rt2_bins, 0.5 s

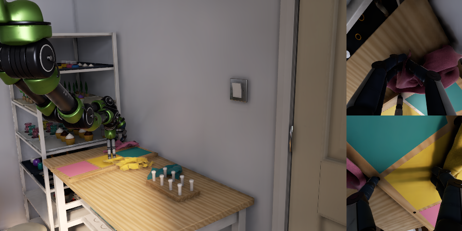R 565 272 812, 0 -1 -100, -43 -90 1, 114, tips 0 -66 145, 12 65 146, -12 65 146. L 684 422 818, 0 11 -99, 72 -69 -7, 0, tips 0 7 145, 12 -3 147, -12 -3 147. Base. Camera -204 -1303 1383, 59 78 -21, 80 -60 -3

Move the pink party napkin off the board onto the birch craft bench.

0 128 128 128 128 128 128 55 128 130 128 128 127 128 128 127 128 126 127 138 125 128 131 254 128 128 128 128 128 128 128 128 128 128 128 128
